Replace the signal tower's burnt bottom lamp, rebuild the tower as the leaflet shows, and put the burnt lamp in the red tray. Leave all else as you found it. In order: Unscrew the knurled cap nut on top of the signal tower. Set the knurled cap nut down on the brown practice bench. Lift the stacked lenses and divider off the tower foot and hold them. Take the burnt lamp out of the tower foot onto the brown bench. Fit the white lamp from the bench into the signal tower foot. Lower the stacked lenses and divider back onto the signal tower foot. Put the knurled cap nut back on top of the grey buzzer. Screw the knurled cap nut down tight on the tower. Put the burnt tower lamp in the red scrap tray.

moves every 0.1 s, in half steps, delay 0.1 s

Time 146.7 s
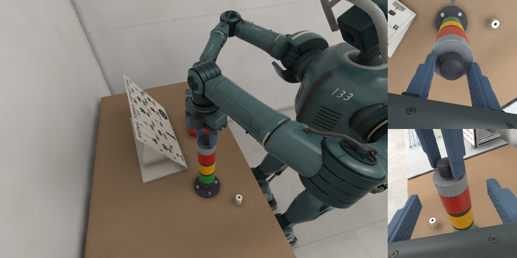C547 R501618364502530405400500498085e533585482 L503618349500600500562500422041e550570291

L500500500502608500500
L500502500502608500500
L500500500500608500500
L500500500500600500500
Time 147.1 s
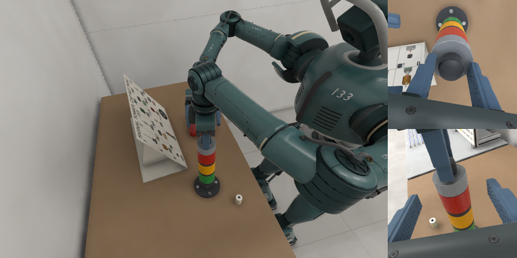C547 R501618364502530405400500498085e533585482 L503618349500600500485500401041e549574291

L500500500500562500500e500500500
L500500500500522500500
hold
hold
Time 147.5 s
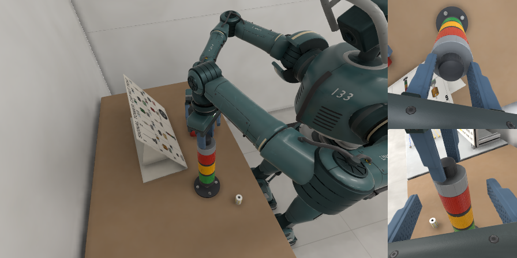C547 R501618364502530404400500498085e533585482 L503618349500600500449500414041e549575291

L500500500500498500482
hold
L500500500500500500500
hold
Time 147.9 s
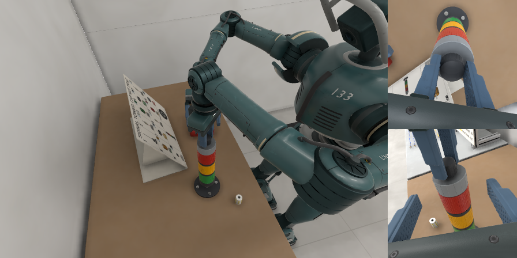C547 R501618364502530404400500498085e533585482 L503618350500600500449500414029e549574291

L498500498500492500500
L498500498500454500500
L498500498498414500500
L498500498498396500500
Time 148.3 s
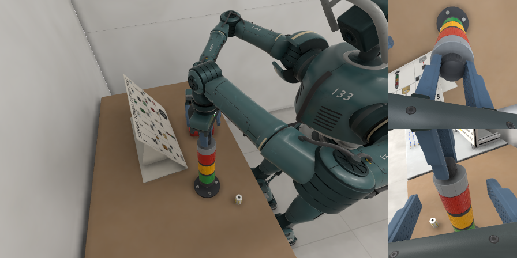C547 R501618364502530404400500498085e533585482 L503618350500600500471500404029e549574291

L498500498498390500500
L498500498498390500500
L498500498498390500500e508478503
L498500498498390500500
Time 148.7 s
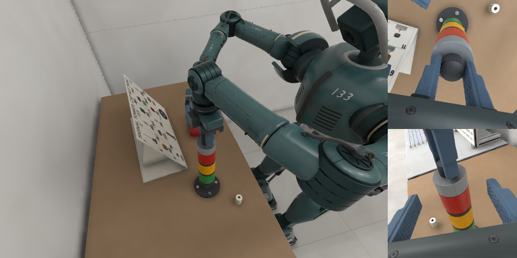C547 R501618364502530404400500498085e533585482 L503618350500600501549501413029e550572291

L498500498498390500500
L498500498498390500500
L501500496496390499500
L501500496496390499500e509474510
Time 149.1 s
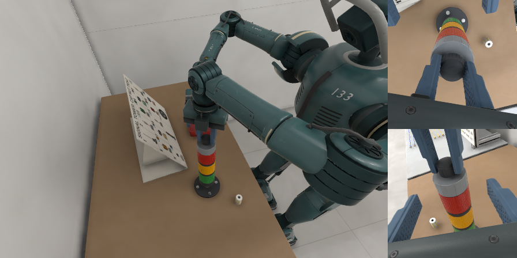C547 R501618364502530404400500498085e533585482 L503618350500600501597501477029e551568292

L501500496498390498500
L501500496498390498500
L500500498498390500500
L500500498498390500500e510474510
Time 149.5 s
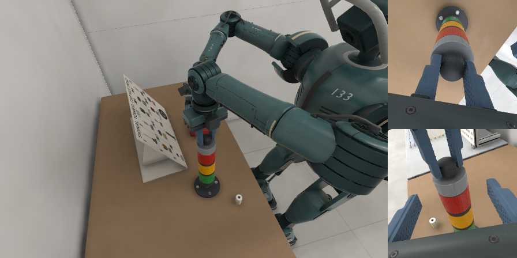C547 R501618364502530404400500498085e533585482 L503618350500600500583500556029e553563293

L500500498498390500500
L502500498498392498500
L502500498498392500500
L502498498498392500500e512474514
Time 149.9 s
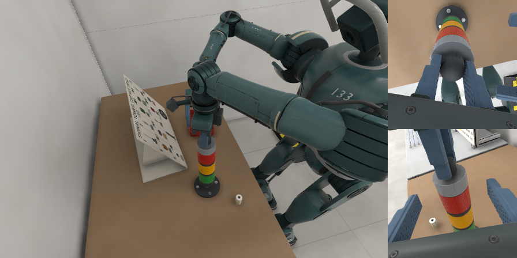C547 R501618364502530404400500498085e533585482 L503618350500600500515500599029e555559295

L502498498500392500500
L502498498498392500500
L502498500498392498500e512472522
L502498500500392498500
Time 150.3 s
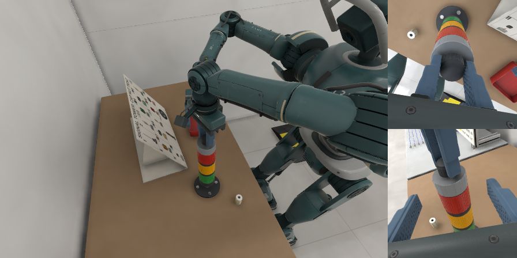C547 R501618364502530404400500498085e533585482 L503618350500600500438499579029e557553298

L502498500498390500500
L502498500498392500500
L502498500500394498500
L500498500500394498500e515474533
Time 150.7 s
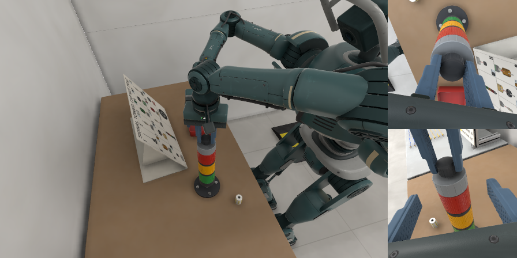C547 R501618364502530404400500498085e533585482 L503618349499600500400499508029e560548303

L500498500498400498500
L500498500498436500500
L500498500500478500500
hold
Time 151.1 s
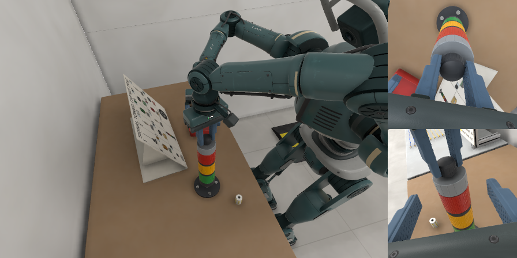C547 R501618364502530404400500498085e533585482 L503618349500600500413500451029e563543309

L500498502500500500500
L500498500500500500512
hold
hold
hold
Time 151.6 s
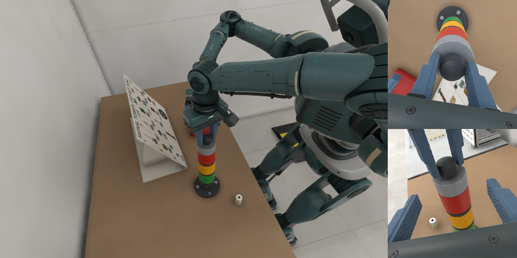C547 R501618364502530405400500498085e533585482 L503618349500600500413500451039e563543309

L500500500500508500500
L500502500500546500500
L500502500500586500500
L500500498500604500500
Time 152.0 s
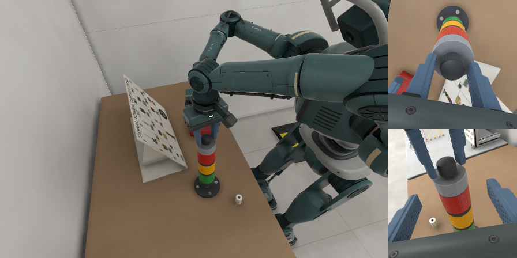C547 R501618364502530404400500498085e533585482 L503618350500600500406500465041e562544307

L500500500500608500500
L500502500500606500500
L500500500500606500500
L500500500500608500500
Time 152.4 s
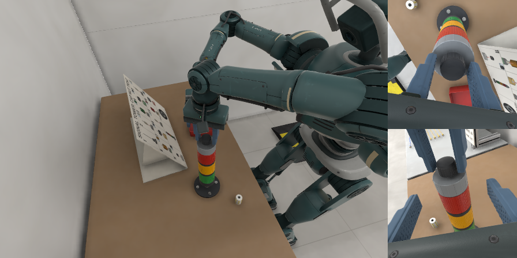C547 R501618364502530404400500498085e533585482 L503618349500600500410500543041e559549301

L500500500500608500500
L500502500502608500500
L500502500502608500500e490522486
L500500498500608500500
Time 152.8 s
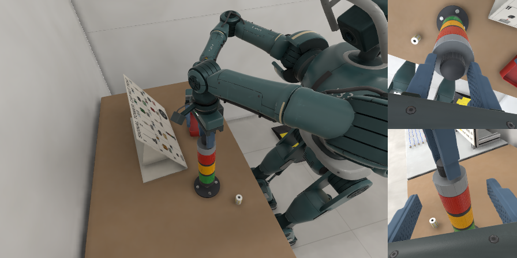C547 R501618364502530404400500498085e533585482 L503618350500600500470500595041e556555297

L500498500500606500500
L500500500500606500500
L500502500500608500500
L500502500500610500500e493518493
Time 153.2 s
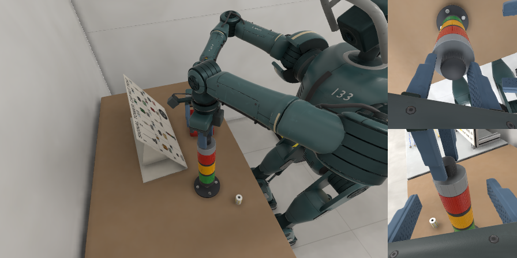C547 R501618364502530405400500498085e533585482 L503618349500600500549500587041e554560294

L500500500500608500500
L500500500500608500500
L500500500500608498500
L500500500502608498500
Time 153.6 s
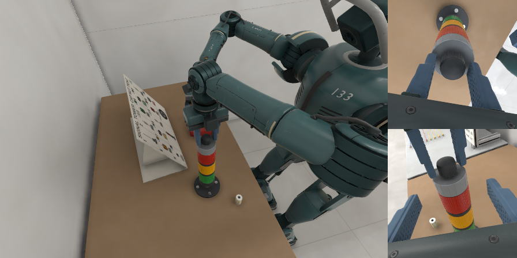C547 R501618364502530404400500498085e533585482 L503618349500600500597500523041e552565293

L500500500502608500500
L500502500500608500500e496512497
L500500500500608500500
L500500500500608500500
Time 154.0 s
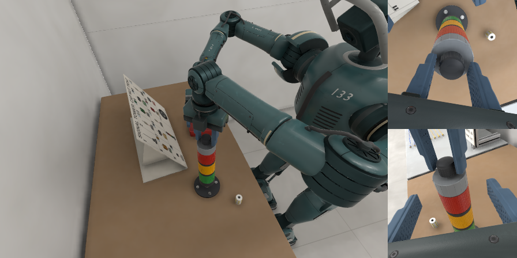C547 R501618364502530405400500498085e533585482 L503618349500600500583500444041e551569291

L500500500500608500500
L500500500500608500500
L500500500500608500500
L500500500500608498500e496510501
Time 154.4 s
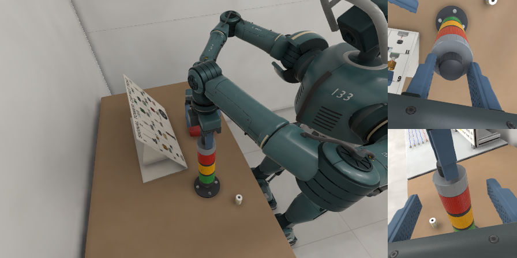C547 R501618364502530405400500498085e533585482 L503618349500600500516500401041e549573291

L500502500500600498500
L502500500500564500500
L500500500
hold
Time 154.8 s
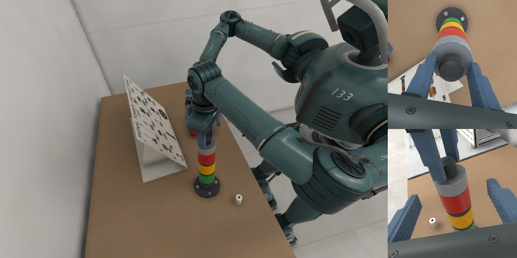C547 R501618364502530404400500498085e533585482 L503618349500600500450500413041e549575291

hold
L500500500500500500482
hold
hold
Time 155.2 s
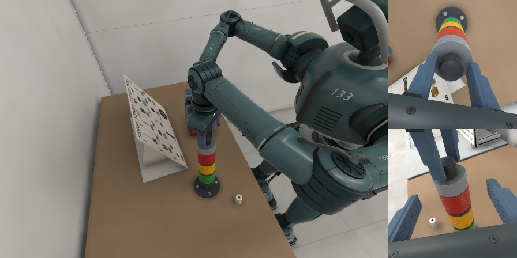C547 R501618364502530404400500498085e533585482 L503618349500600500449500414035e549575291

L500500500
L498500498500492500500
L498500498500454500500
L498500498500412500500
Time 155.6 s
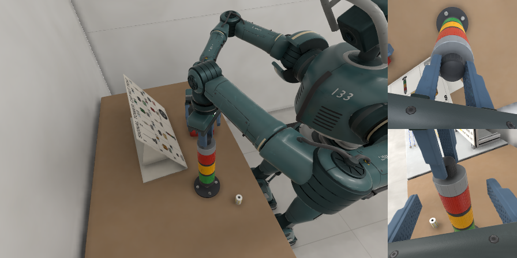C547 R501618364502530404400500498085e533585482 L503618350500600500455500411029e549575291

L498500498500394500500
L498500498498390500500e506482503
L498500498498390500500
L498500498498390500500
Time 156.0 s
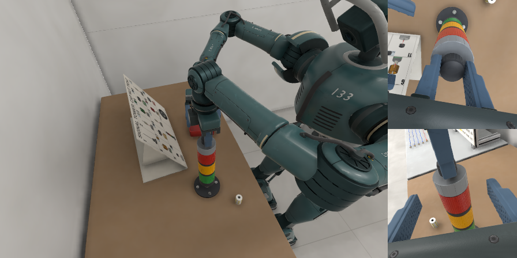C547 R501618364502530404400500498085e533585482 L503618350500600500531500405029e549573291

L499500496498392500500e508478503
L499500496498392500500
L499500496498390500500
L501500496498390500500
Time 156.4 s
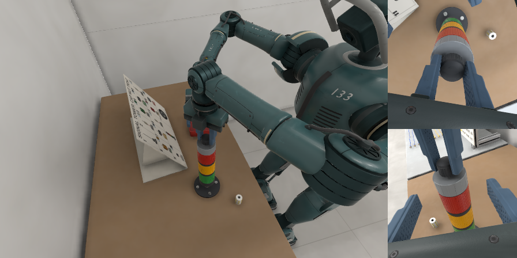C547 R501618364502530404400500498085e533585482 L503618350500600501590500457029e551569292

L501500496496390499500
L501500496498390500500e509474508
L501500496498390498500
L501500496498390498500
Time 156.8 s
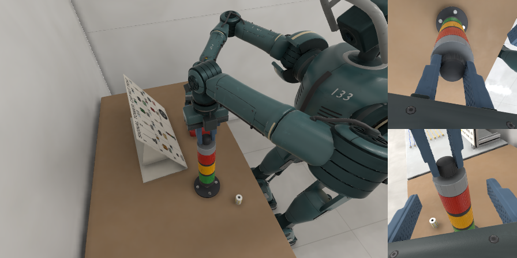C547 R501618364502530404400500498085e533585482 L503618350499600501593500538029e552564292

L501500496498392498500
L503500496498390498500
L503500496498390500500e510474512
L502498498498390500500
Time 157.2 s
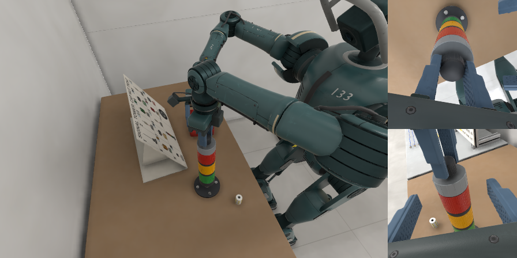C547 R501618364502530404400500498085e533585482 L503618350500600501536500593029e554560294

L502498498498390498500
L502498498498392498500
L502498498498392500500e513470518
L502498498498390500500
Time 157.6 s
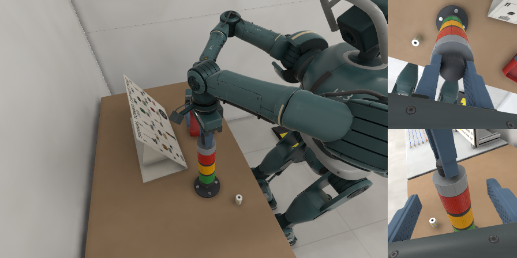C547 R501618364502530404400500498085e533585482 L503618350500600501456499590029e556555297

L502498500498392500500
L502498500498392498500
L502498500500392498500e516474527
L502498500498392500500
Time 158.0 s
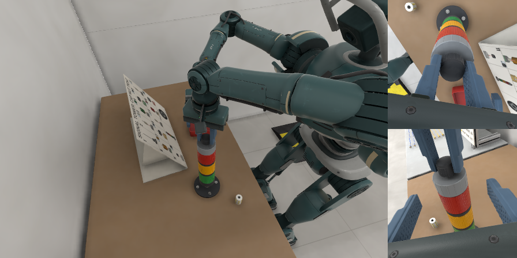C547 R501618364502530405400500498085e533585482 L503618349500600500404500528029e559550301

L502498500498392500500
L500498500500400500500
L500498500500438500500
hold
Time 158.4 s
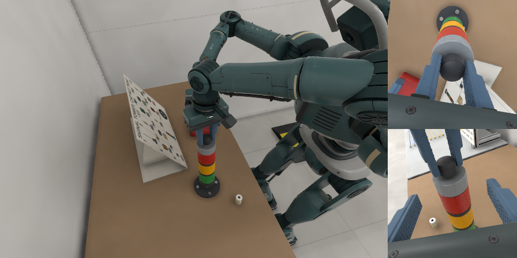C547 R501618364502530405400500498085e533585482 L503618349500600500411500455029e562544307

hold
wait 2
L500498500500500500512
hold
hold
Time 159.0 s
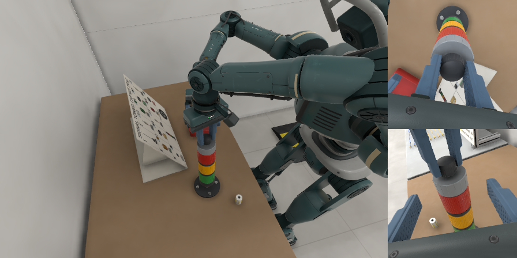C547 R501618364502530405400500498085e533585482 L503618349499600500413500452032e563544308

hold
L500500500500508498500
L500502500500544498500
L500502500500584500500
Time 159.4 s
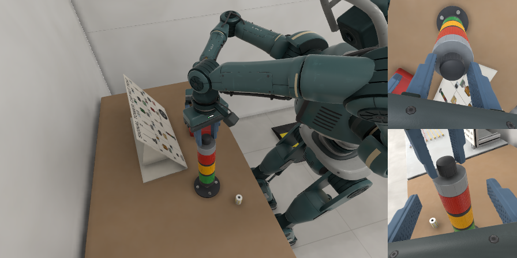C547 R501618364502530404400500498085e533585482 L503617349500600500411500454041e562544308

L500502500500602500500
L500500500500606500500
L500500500502606500500
L500500500502606500500
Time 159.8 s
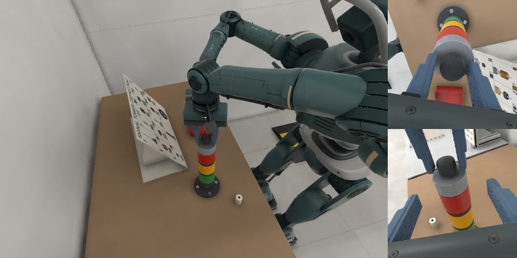C547 R501618364502530405400500498085e533585482 L503618350500600500403500523041e559549302

L500500498500604500500e491518482
L500500500500604500500
L502500502500606500500
L500502500502606500500
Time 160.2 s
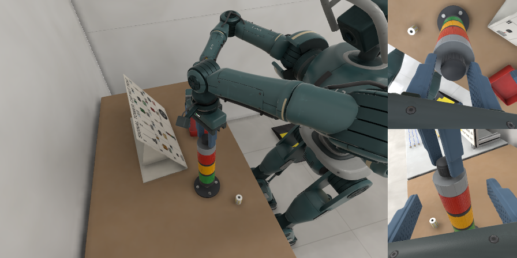C547 R501618364502530404400500498085e533585482 L503617349500600500448500586041e557554298

L500502500502604500500
L500500500500604500500
L500500500500606500500e493518493
L500500500502606500500
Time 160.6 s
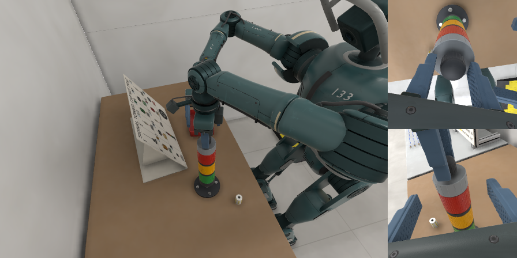C547 R501618364502530405400500498085e533585482 L503618350500600500526500597041e554559295

L500500500502606500500
L500502498500606500500
L500500500500606500500
L500500500500598500500e494514497
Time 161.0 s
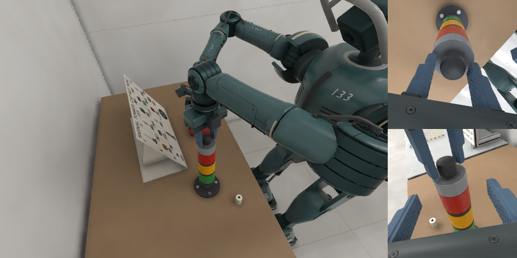C547 R501618364502530405400500498085e533585482 L503618349500600500588500548041e553564293

L500500500500560500500
hold
L500500500
L500500500500500500500
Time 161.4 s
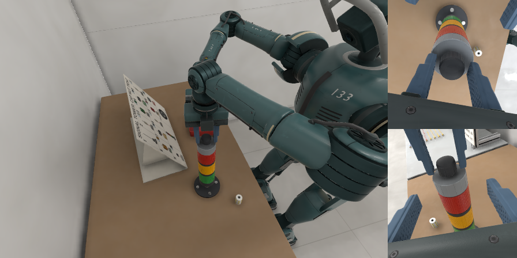C547 R501618364502530405400500498085e533585482 L503618349500600500600500503041e552566292

hold
L500500500500500500482
hold
hold
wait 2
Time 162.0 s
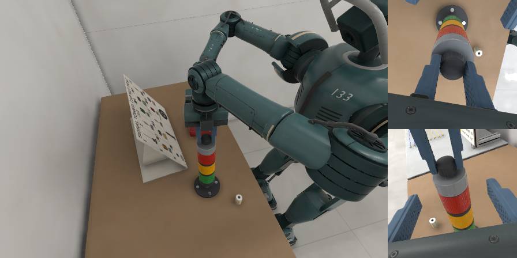C547 R501618364502530404400500498085e533585482 L503618349500600500600500503029e552566292

hold
L500500500500492500500
L500500500500456500500
L500500500500416500500
L500500500500398500500
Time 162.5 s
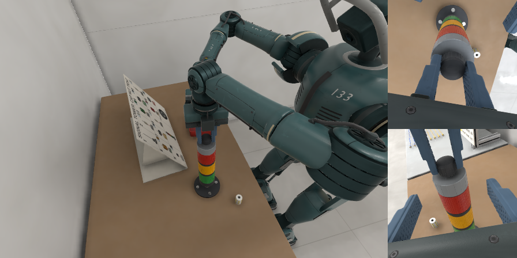C547 R501618364502530405400500498085e533585482 L503618349500600500599500517029e552565292

L500500500500394500500e509476508
L500500500500394500500
L500500500498396500500
L500500500498394500500
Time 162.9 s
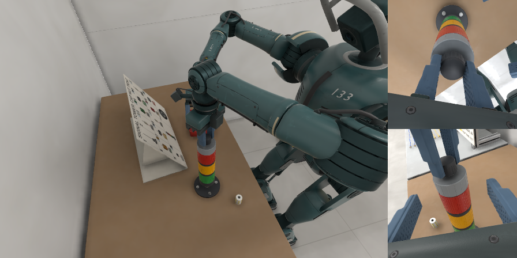C547 R501618364502530404400500498085e533585482 L503618350500600500557500582029e554561294

L498500500500394500500e510474512
L498500498500394500500
L498500498498394500500
L498500498498396500500
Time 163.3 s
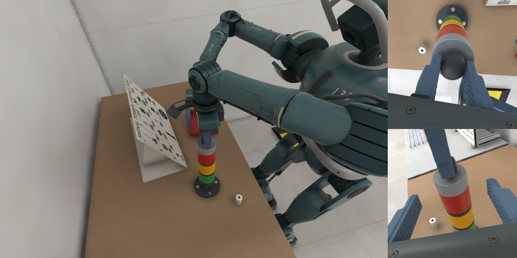C547 R501618364502530404400500498085e533585482 L503618350500600501481499598029e556556296

L498500498498394500500
L498498498498394500500e514474523
L498498498498394500500
L501498496498394498500
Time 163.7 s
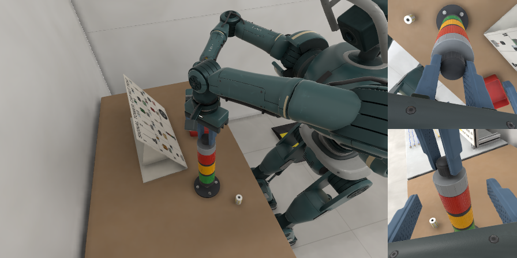C547 R501618364502530404400500498085e533585482 L503618350500600501416499555029e558551300

L500500498498394498500
L500500498498394500500
L500498498498402500500
L502494498498440500500
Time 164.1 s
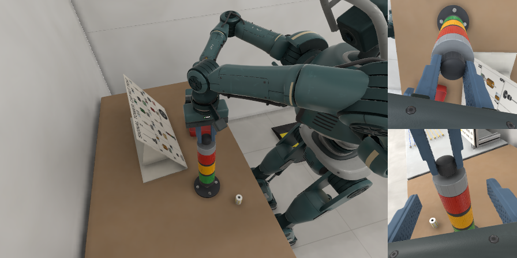C547 R501618364502530404400500498085e533585482 L503618350500600500403500477029e561546305

L502492498
L502494498500498500500
hold
hold
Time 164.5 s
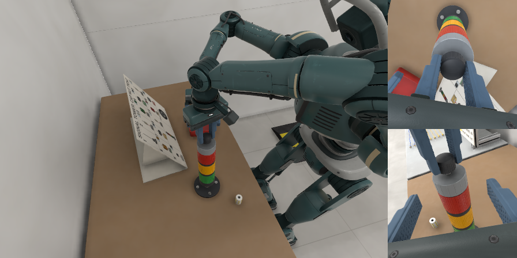C547 R501618364502530404400500498085e533585482 L503616350500600500412500452029e562544307

hold
L502480498
L501462496500504500500
L497462491500524500500e506492499
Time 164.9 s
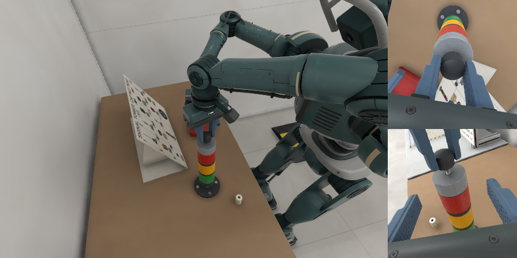C547 R501618364502530404400500498085e533585482 L503614349500600500412500452029e563544307

L492474486500544500500e497502491
R498500500 L487488482500558500500
R498502500 L486496477500564500500
R500516500 L488500478500566500500
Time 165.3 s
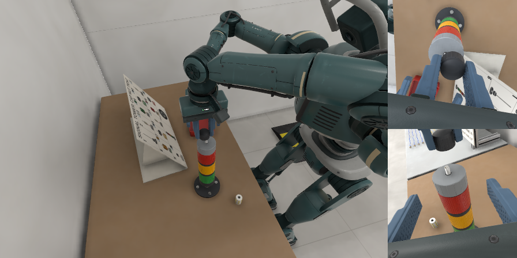C547 R501618364502530404400500498085e533585482 L501609346500600500401500486029e563544304

R502534500 L488500478500566500500
R502550500 L488502478500566500500
R502558500 L486502477500568500500
R502560500e493532495 L488500478500568500500
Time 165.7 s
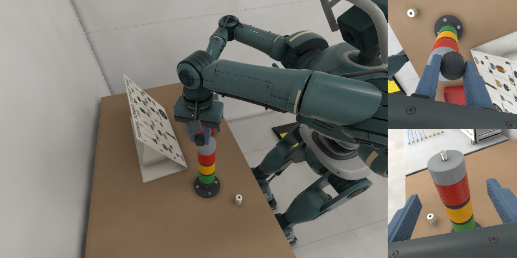C547 R502627364502530405400500498085e532589482 L498609341500600500406500535029e560549299

R502562500 L488500478500566500500
R502564500 L488500478500566500500
R502564500 L488502478500568500500
R502562500 L486500477500568500500e494512487
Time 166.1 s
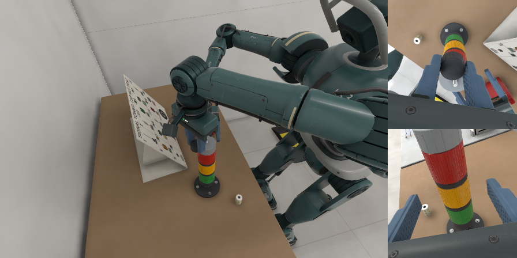C547 R502640364502529404400500498085e531597481 L495609336500600500436500577029e558554295

R502560500 L488500478500568500500e494510489
R502562500 L488500478500566500500e494514489
R502562500 L488502478500566500500e494518489
R502550500 L488500478502568500500e496516489
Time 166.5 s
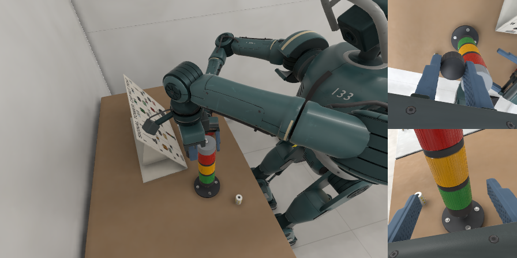C547 R503654364502529404400500498085e530606479 L492609331500600500482500598029e557557293

R502536500 L488500478502568500500
R500518500 L487500480500566500500
R500506500 L488500478500566500500
L488500478500568500500
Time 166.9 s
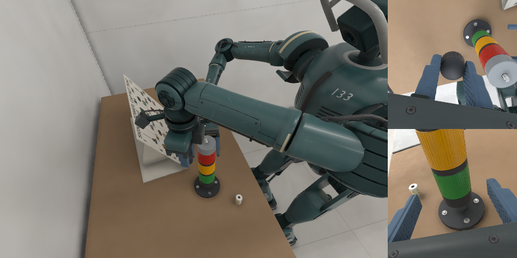C547 R503661364502529404400500498085e530612478 L490609327500600500532500595029e555560291

L488502476500568500500
L488514478500568500500
L487532480500566500500
L489564482500554500500
